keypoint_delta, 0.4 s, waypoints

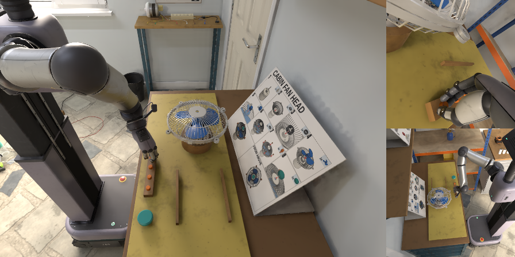R -139 587 466, 0 100 0, 54 0 -84, 7, tips 13 29 104, 20 48 105, 6 50 105, -8 34 50. Base. Camera 630, 1 69 72, 100 -1 0

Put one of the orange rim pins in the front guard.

R503468500503499495495499507t501506499i500497499m500497499r500502498
